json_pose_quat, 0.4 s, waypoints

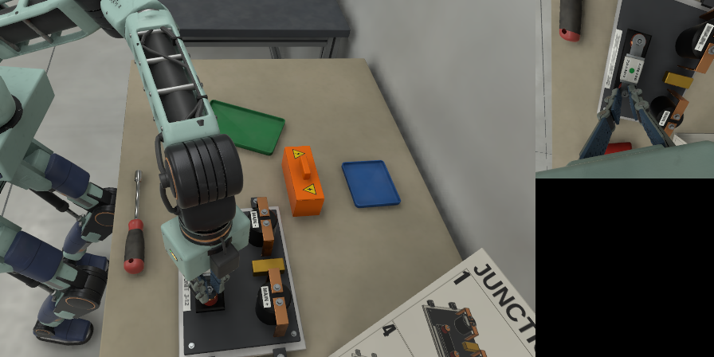R 519 -348 69, 0 0 -100, 79 62 0, 16. Camera 555 -620 674, 7 63 -77, 100 0 9
{"arm": {"position": [0.519, -0.348, 0.069], "rotation": [0.000, 0.437, 0.899, 0.002], "gripper": 0.016}}

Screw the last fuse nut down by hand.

{"arm": {"position": [0.518, -0.348, 0.082], "rotation": [0.000, 0.405, 0.914, 0.002]}}
